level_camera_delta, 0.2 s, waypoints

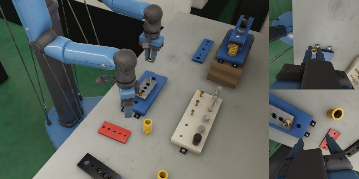R -27 715 588, 0 100 1, 17 1 -99, 78. L 76 712 866, 1 100 0, 87 0 -49, 19. Base. Camera 789, 0 73 69, 100 0 0

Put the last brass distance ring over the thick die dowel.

R477518462499535500500 L499486447499500501491 B500500500
